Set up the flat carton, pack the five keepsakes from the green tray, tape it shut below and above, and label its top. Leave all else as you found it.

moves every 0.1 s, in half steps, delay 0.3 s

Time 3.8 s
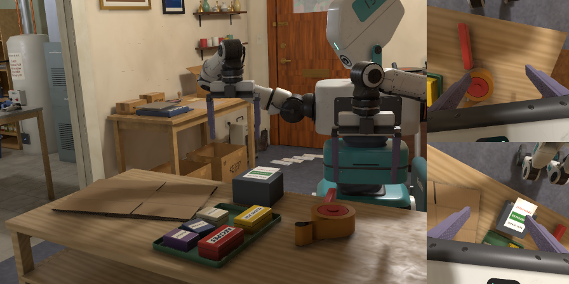C514 R514584607501600500597499477128e496544675 L591600538501600498597498477128e660553561

hold
R500494500 L500494500
R500480500e500480500 L500480500e500482500
R500464500e500464500 L500464500e500464500
R500456500e500456500 L500456500e500456500
R500456500e500456500 L500456500e500456500
R500460500e500460500 L500462500e502458499
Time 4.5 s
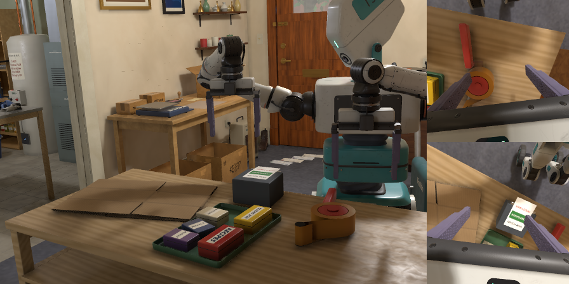C514 R514579607501600500597499477128e497540675 L591595538501600498597498477128e660549561

R500474500e498472501 L500474500e502470499
hold
hold
hold
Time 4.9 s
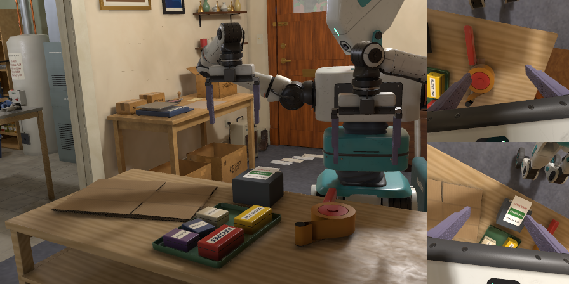C514 R514571607501600500597499477128e497532675 L591587538501600498597498477128e660542561

hold
hold
B499500499
B492500492
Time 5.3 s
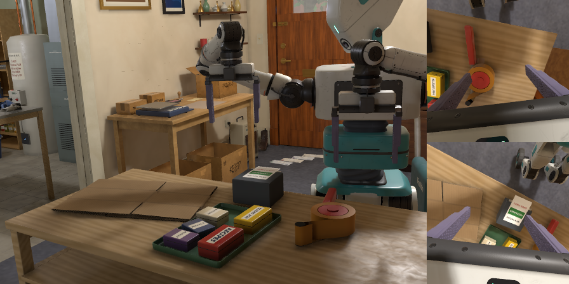C514 R514571607501600500597499477128e496531675 L591587538501600498597498477128e660540561

B480500481
B467501470
R499498507 L499496507 B456502461
R500498504 B448502453
B443502447
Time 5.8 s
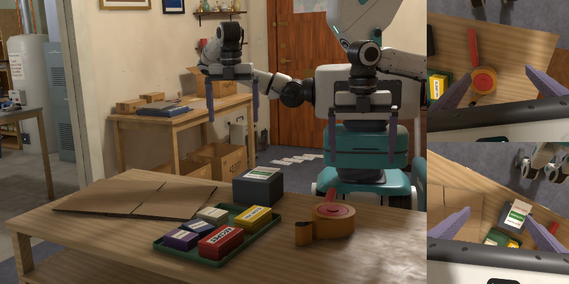C514 R513571617501600501596499474128e500531690 L588587545501600499596499473128e657540568

L498498501 B440503444
B439504443
R503498501 B440504445
B445503449
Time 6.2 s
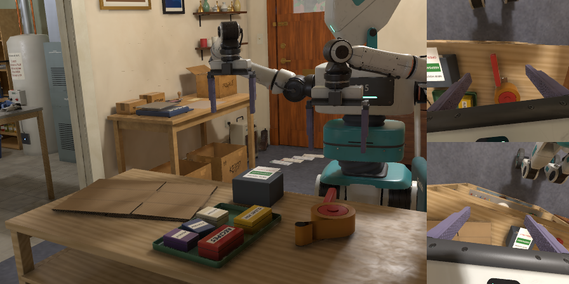C514 R515571658501600500591499459128e514531734 L578587576501600498591498458128e650540588

B452502455
B461501463
L501502497 B471501473
R498502496 B483500484
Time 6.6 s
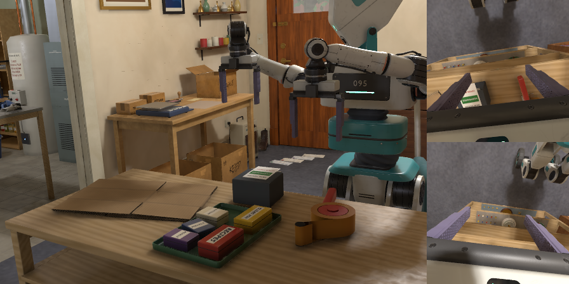C514 R526571702501600500583499445128e536532775 L573586610501600498583498444128e646540610

R499502494 L500502496 B495500493
R497502495 B501500494
B501500486
B500500476
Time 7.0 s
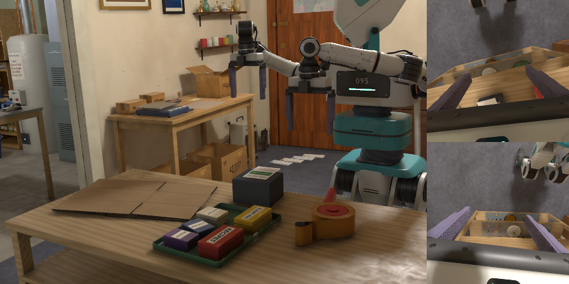C514 R532571720501600499579499439128e545531788 L573586625500600497578498438128e646540617

B499500466
R499500503 B499500458
B500500451
L499500503 B500500444
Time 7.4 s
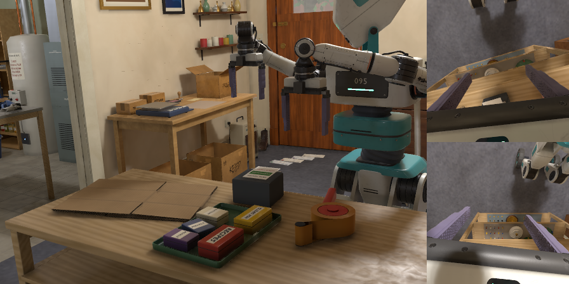C514 R532571726501600500576499434128e550531796 L568586629500600498575499434128e638540617

B500500438
B500500433
B500500428
B500500425
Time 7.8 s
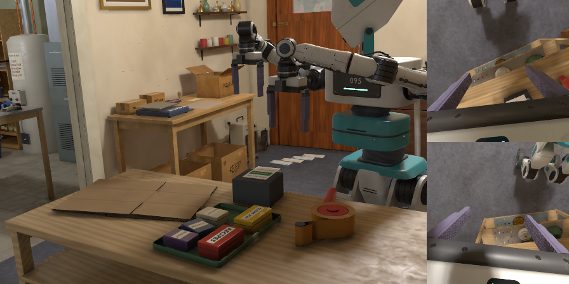C514 R535571747501600500564499423128e565531813 L555587645500600498563498423128e621540623

R501500502 B500500423
L498500501 B500500421
B500500421
B500500423
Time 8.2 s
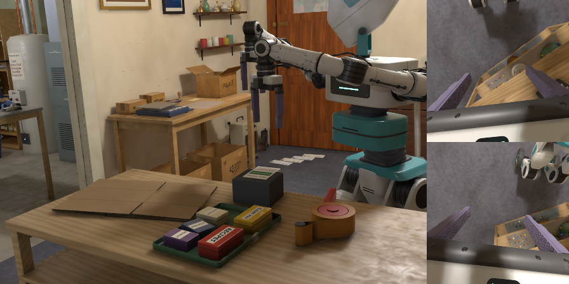C514 R543571770501600499548499412128e582532828 L542587667500600498547498412128e605540630

B500500425
B500500428
B500500433
B500500438
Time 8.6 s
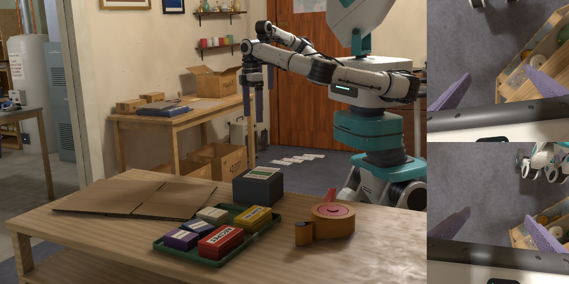C514 R561571800501600499522499402128e619532846 L532587700499600498521498402128e582540651

L501500497 B500500444
B500500451
R499500498 B500500458
B500500467
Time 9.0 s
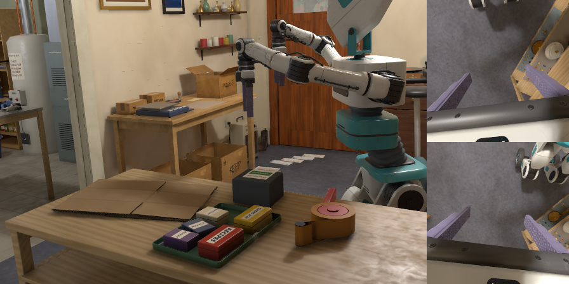C514 R580571818500600499501499400128e644532851 L531587726499600498501498400128e570540667

B500500476
R499498498 L499500498 B500500484
R497498499
R497500499 L499500498 B504500503
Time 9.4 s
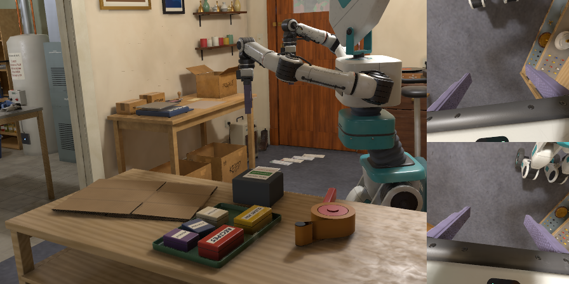C514 R593571826500600499489499401128e659532852 L533587741498600498489498401128e565540676

B511500511
B520500518
B528500525
L497502499 B536501531
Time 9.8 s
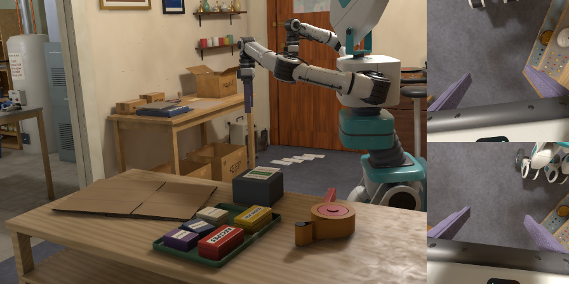C514 R593571827500600499488499401128e656531852 L533586743498600499487498401128e563540676

R497500499 B543501538
B549502544
L499502498 B555503549
L499500498 B559503553
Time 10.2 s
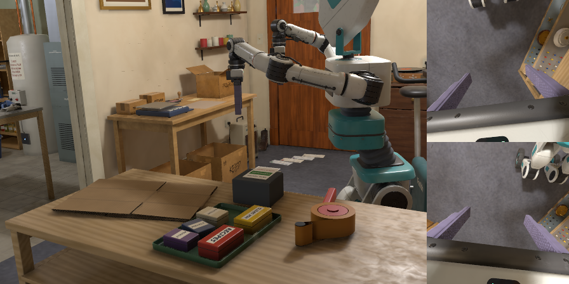C514 R570571823500600499497499400128e628531852 L517587733498600498496498400128e552540669

B563503556
R499500498 L499500498 B565503558
B567504560
B568504561
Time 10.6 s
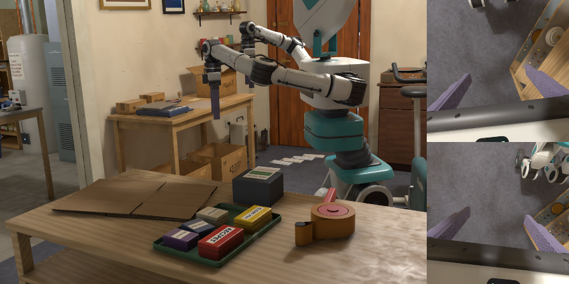C514 R529571809501600499513499401128e580531847 L491587712499600498512499401128e535540653

B567504561
B565504559
B563504557
B560503553
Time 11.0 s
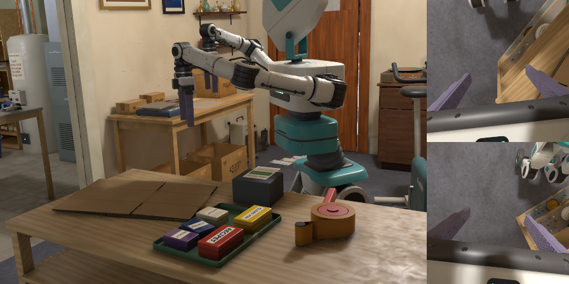C514 R484571784501600499531499405128e527530831 L465587682499600498530499405128e519540632

B555502549
B549502544
B543502539
B536501533
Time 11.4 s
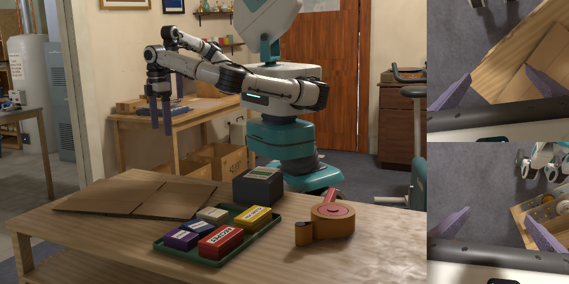C514 R447571755501600500547499412128e483530809 L446587651500600498546499411128e509540612

R501500502 L501500502 B528500526
B520500519
L502498504 B513500511
R504498503 L501498502
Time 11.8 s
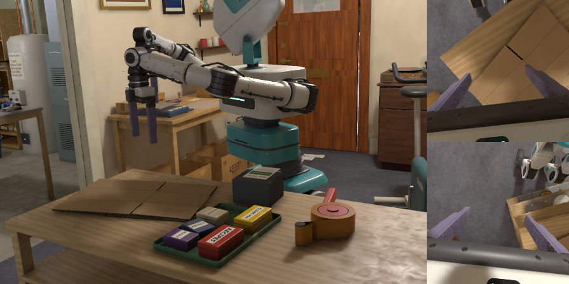C514 R426571732501600500557499418128e457530792 L437587628500600498556499417128e504540598

hold
L502498504
R500500500
hold
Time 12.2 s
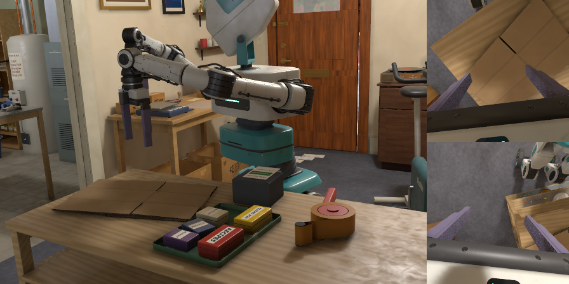C514 R422571726501600500559499419128e453531789 L435587623500600498558499419128e503540596

hold
hold
hold
R497504495496504500500
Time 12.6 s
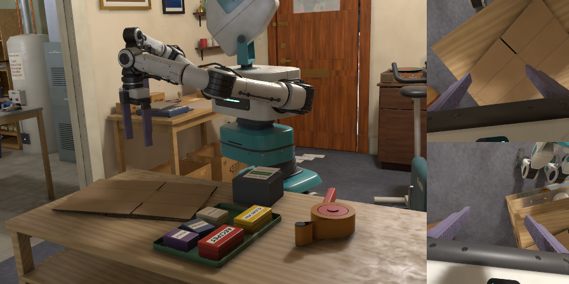C514 R422571726501600500559499419128e453531789 L435587624500600498558498419128e503540596

R492510484485510501500
R487516469472516502500e503540521
R482520449461522501500e503556525
R479514430451526500500e498572523
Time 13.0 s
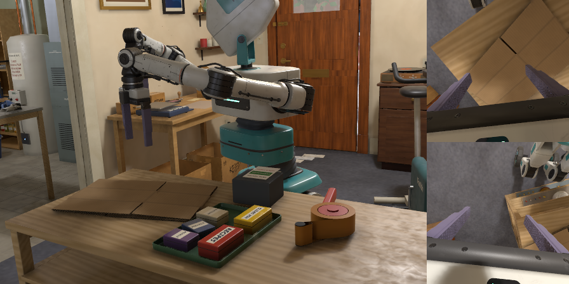C514 R421572725501600494556495417128e453534790 L435587623500600498558499419128e503540596

R480506414445526498500e492580515
R486496404445522496500e485584505
R493486403449516492500
R498478414458510492500
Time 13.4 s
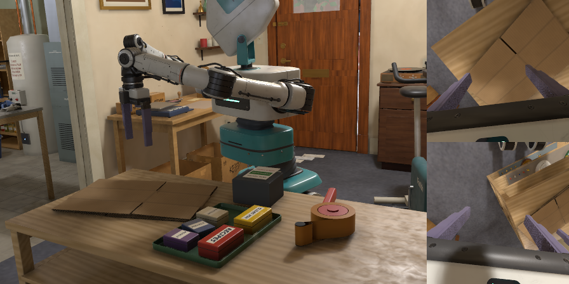C514 R417575710496592460540465415128e452548794 L435587624500600498558499419128e503540596

R503480434468506493500e480552486
R503484461480504496500e479544484
Re491520491
R501498497
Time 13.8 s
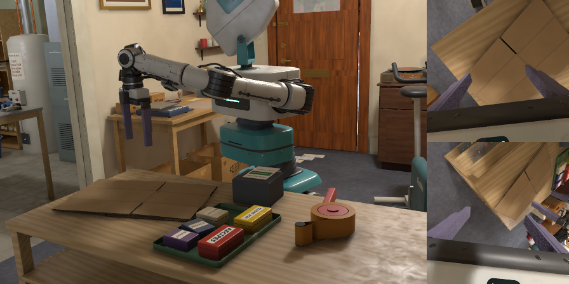C514 R416571691496574433530437428128e449561793 L435587623500600498558499419128e503540596

hold
hold
hold
R498502501499500498500
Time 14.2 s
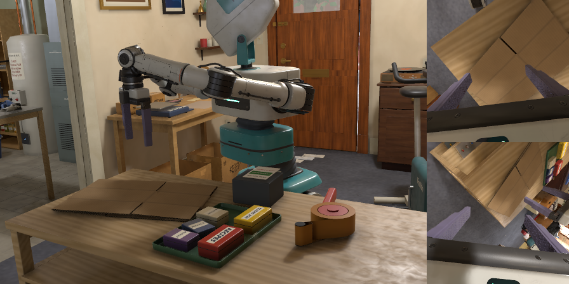C514 R416570689496572431529434430128e448563792 L435587624500600498558498419128e503540596

R500502500499502494500
R500502500498504487500e496506497
R499502498498506483500e488516490
R500506496497506477500
R501506493498506472500
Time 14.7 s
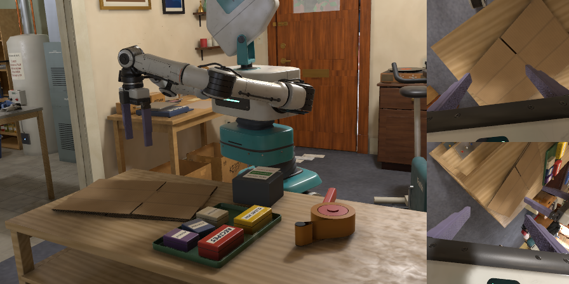C514 R416571690498572430526433430128e447564791 L435587624500600498558498419128e503540596

R503506492498506470500e481514480
R505504488502506468500e477506476
R508502485504506467500e476506474
R509502482506504466500e474506470
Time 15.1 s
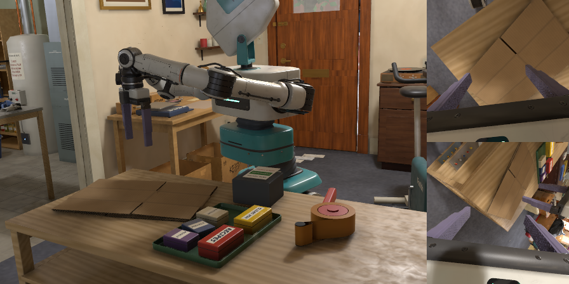C514 R416572688508570429509428431128e443567788 L435587624500600498558498419128e503540596

R509502482508504467500e473500468
R511498481510504471500e472492465
R511496481512502474500e476490469
R510494484514502478500e480486472
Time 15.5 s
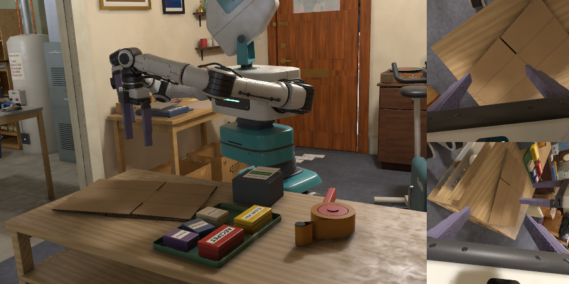C514 R418572685524568431488431428128e438568781 L435587624500600498558498419128e503540596

R509494487514502482500e480480472
R508496489511502486500e485482478
R505496493510502488500e490488485
R503496496507502492500e492488488
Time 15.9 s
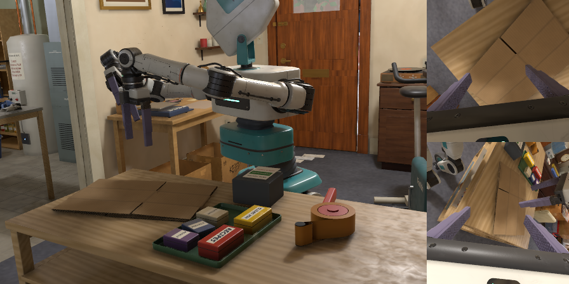C514 R420571681536569437474443422128e432565774 L435587624500600498558498419128e503540596

R501496497505502496500
hold
hold
hold
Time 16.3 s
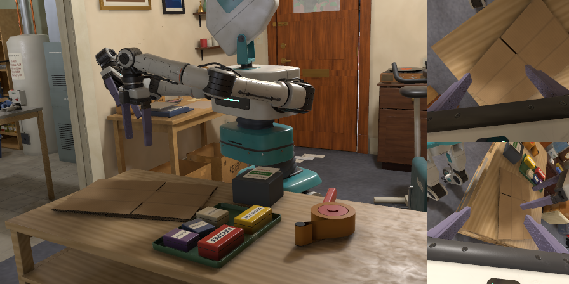C514 R421570680540570441468450419128e430563771 L435587624500600498558498419128e503540596

R500512496497502504460 L496506493502488504460
R501522488495504507460 L491512482504472507460
R503530483491508509460 L487516473505458511460
R504538480488512512460 L484520468507448514500
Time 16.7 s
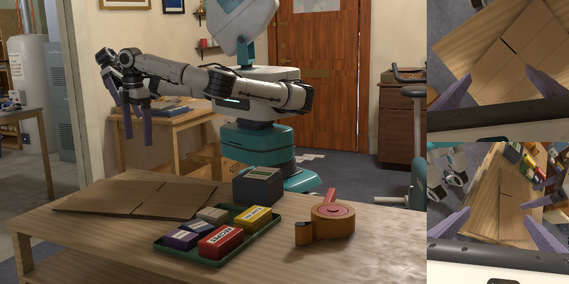C514 R421570679540570441468450419128e431563772 L435587623499600498559499420128e503541595

R503542479489512514460 L483522466508444516500
R502540477491510513460 L483520466511442517460
R499540476493510512471 L484520468512442516460
R499540476493510512500 L486520471512442514460
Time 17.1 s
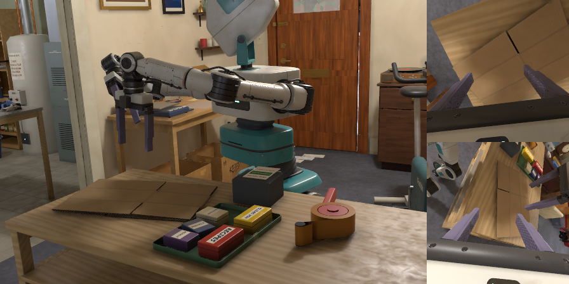C514 R422578675530569434467442425069e436564779 L432591617490600501583509445098e508544587

R501538475495510512500 L488518475513442514460
R501536475496510511500 L489516477516442514471
R499534471497508513500 L489516478516442514500
R499534471499508512500 L490516480516444514500
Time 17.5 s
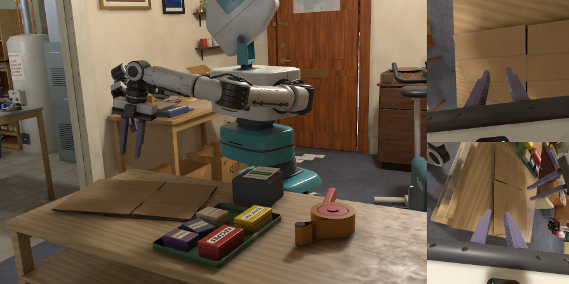C514 R422587670518567428468435431030e439565783 L428595610478597502597522488019e514548579

R499532471501508511500 L492516484518444514500
R499532471501506511500 L493516486520444514500
R498528470503506510500 L492516488520444514500
R498526468505506511500e480506472 L493516490520444514500
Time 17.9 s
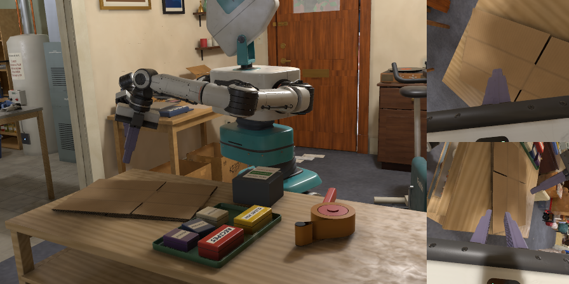C514 R422595664507567427469431434030e438567782 L426599605466594502589531534000e519552574

R498526468505504511500e479508466 L495514494522444514500
R496526469507504510500 L497514495523444515500
R494526470507504510500 L496514497523444515500
R494522470510502511500 L496516497523446515500
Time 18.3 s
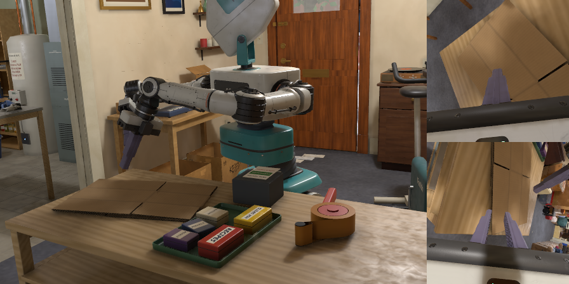C514 R421601656498570428472431433030e434569776 L425602602456590499562531572000e524556570

R494520470512502510500 L496514502524446517500
R494518470512502510500 L497516504526446516500
R495516471513500509500 L497514504526448516500
R493514472512500507500 L498514505524452517500
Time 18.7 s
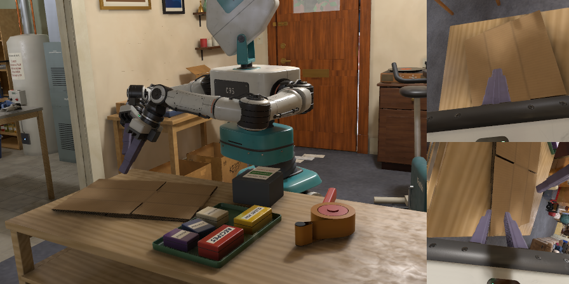C514 R420607649492574433476434429030e429573766 L424605601446584494522521595000e526561569

R496510478510500506500 L500512504518464514500
R497506486507500505500 L499506503511476508500
L501502502506488504500
L500502500501496502500
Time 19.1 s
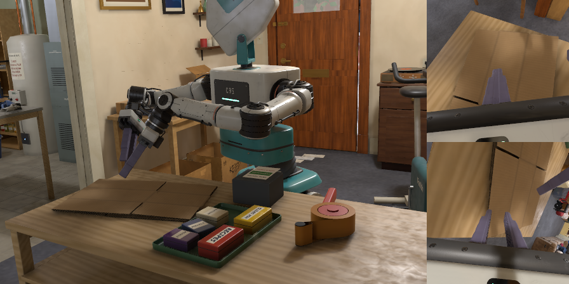C514 R419610643487579441480439423030e425574755 L424609602439579488483503599000e526566569

R500500500
hold
R500504500 L501504502
R499526498 L501526506
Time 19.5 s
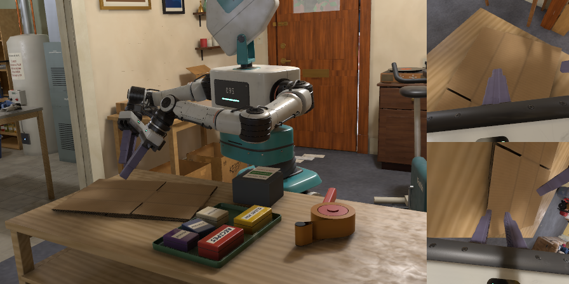C514 R419611642485580442481441422030e424574753 L425610602438577485475498597000e526567569

R501548497500502500500 L502550508502502499500
R502552495 L502558508
R501544493 L501554506500502500500
R499532494 L500546504
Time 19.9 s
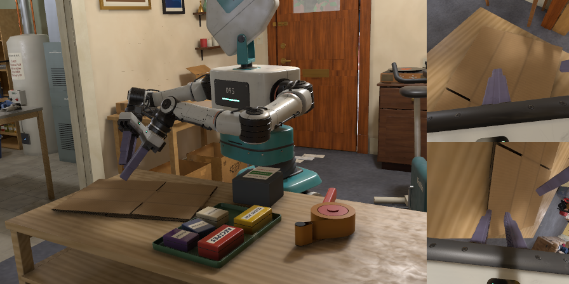C514 R419615641485580443481441422030e425576753 L425614603438577486475499597000e526570569

R499522494 L501534502
R497512488 L503534501
R493508486500502500500
R491508482 L501534502
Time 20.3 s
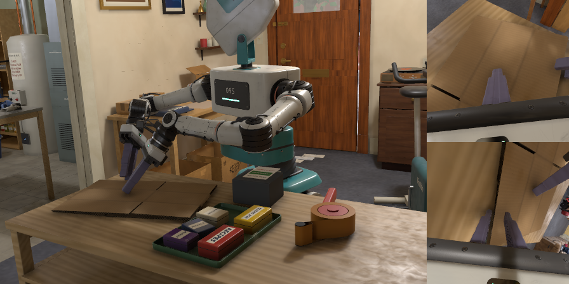C514 R419623640485580442480440422030e426579753 L425622604437577486476498597000e527575570

R493506481
R495496485
R494480487
R495464485
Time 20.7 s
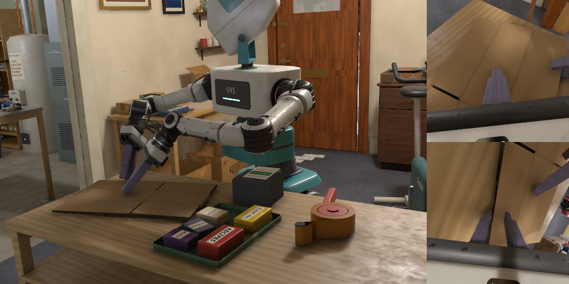C514 R418623638484581443480441422030e425580750 L425622604436576486476499597000e527575570

R495456480
R493452472
R490450462e489478470
R490462452 Le496502502
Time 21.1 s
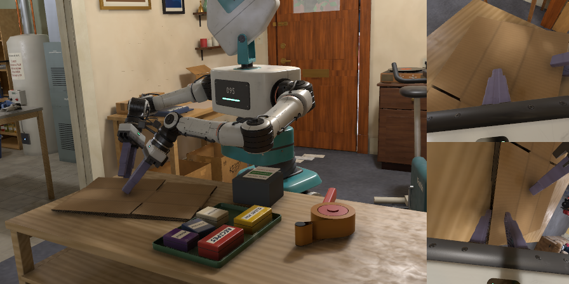C514 R418620638484581444479442421032e424578749 L425622604436576485476499597000e527575570

R488482448
R489506454
R490520465
R494518478498500501469
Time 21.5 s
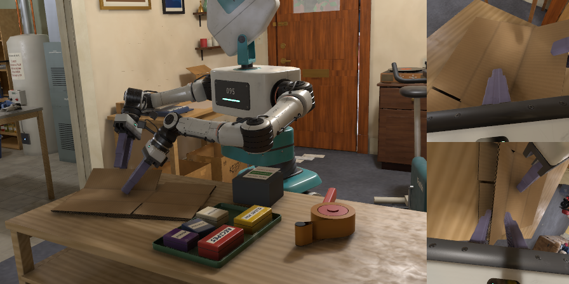C514 R416611632484581444480442421032e422574742 L424622603436575485476499597000e527575570

hold
R496502493
hold
hold
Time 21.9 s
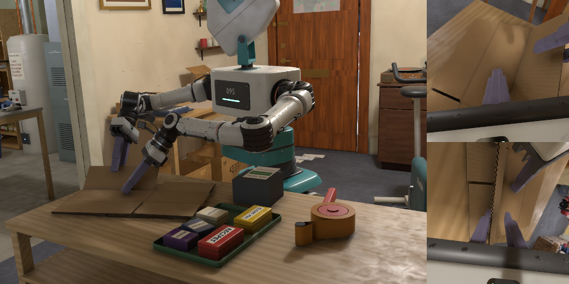C514 R415614626484581444480441421031e422576737 L424622603436575485476499597000e527574570

hold
hold
hold
hold
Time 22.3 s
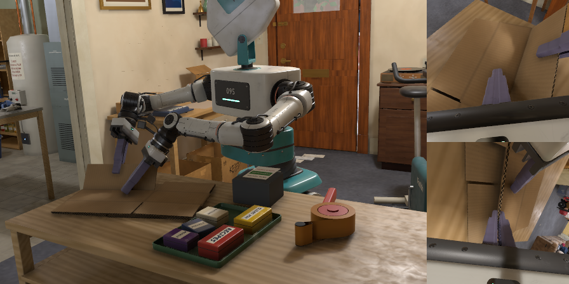C514 R415613626484580443481440422003e422576737 L424622603436575485476499597000e527574570

hold
L512504507
L523470506502504490540
R499502498500502500500 L537426498494512492540
R501500502502500499500 L551396486487520491540
R504500503504498498500 L561390483483528488540
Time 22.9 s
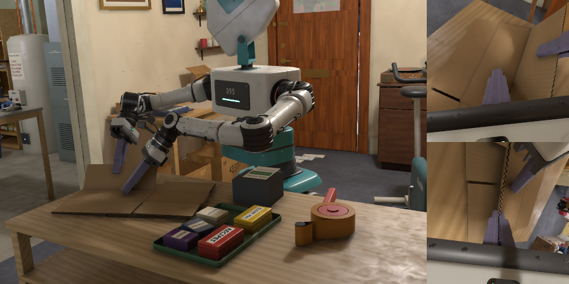C514 R415614626485580442481440422003e422576737 L425622604437576486476499597000e527574570

R503496501504496498500 L565388482480530486540
R503480496508496498500 L566386485472532483540
R500462491512498497500 L564392493461532479526e512410505
R498442483515500495500 L549414505451526477500
